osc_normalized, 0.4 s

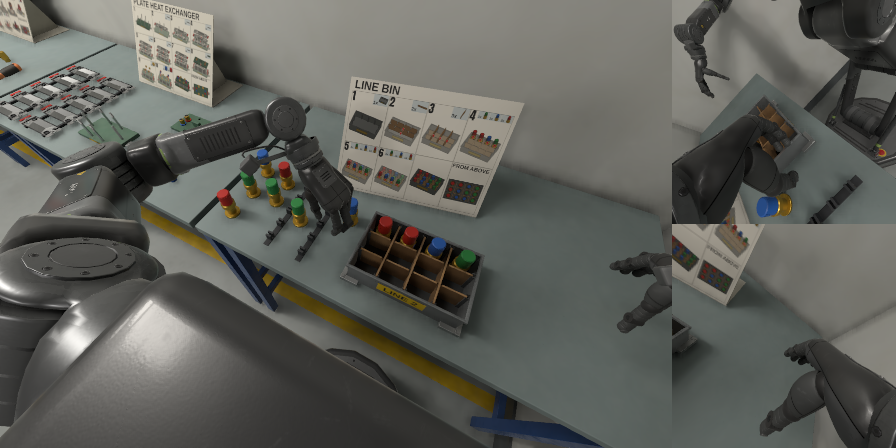R 425 -331 1026, 0 0 -100, 100 1 0, 96, tips 15 -12 123, 21 106 124, 4 106 125, -13 107 122, -28 104 102. L 333 202 1001, 0 -1 -100, 25 97 -1, 38, tips 14 -20 124, 24 -73 126, 6 -73 126, -10 -40 66, -21 -39 60. Base. Head 28 56. Camera 54 33 1476, 49 26 -83, 47 -88 0

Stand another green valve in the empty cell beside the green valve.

[0.000, 0.000, 0.000, 0.000, 0.000, 0.000, -1.00, 0.000, 0.000, 0.000, 0.000, 0.000, 0.000, 0.000, 0.000, 0.000, 0.000, 0.000, 0.000, 0.000, 0.000, 0.000, 0.172, 0.384, -0.062, 0.007, 0.003, 0.200, 0.15, 0.006, 0.007, 0.000, 0.000, -0.006, 0.000, 0.000, -0.006, 0.000, 0.000, 0.000, 0.000, 0.000, 0.000, 0.000, 0.000, 0.000, 0.000, 0.000, 0.000]
